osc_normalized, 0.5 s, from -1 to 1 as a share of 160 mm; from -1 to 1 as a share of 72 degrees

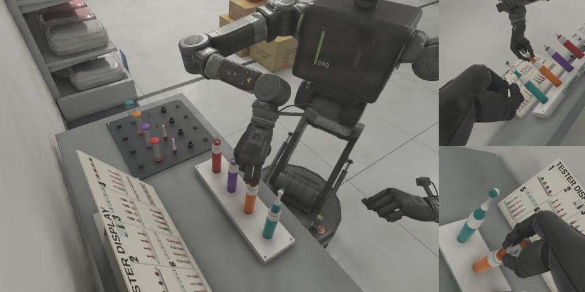R 504 -19 178, 6 4 -100, 98 20 7, 5, tips 15 36 124, 24 56 125, 6 56 125, -10 43 56, -22 42 51. L 388 250 117, 55 -57 -61, -25 58 -77, 0, tips 35 -65 102, 21 -42 64, 6 -40 64, -10 -38 59, -22 -37 55. Base. Camera 916 160 741, -57 -40 -72, -59 80 2

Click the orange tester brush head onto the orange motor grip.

[0.000, 0.001, 0.003, 0.000, 0.000, 0.000, 0.77, -0.015, -0.102, 0.036, 0.010, 0.064, 0.020, 0.003, 0.053, 0.020, 0.000, 0.000, 0.000, 0.000, 0.000, 0.000, 0.000, 0.000, 0.000, 0.000, 0.000, 0.000, 1.00, 0.000, 0.000, 0.000, 0.000, 0.000, 0.000, 0.000, 0.000, 0.000, 0.000, 0.000, 0.000, 0.000, 0.000, 0.000, 0.000, 0.000, 0.000]
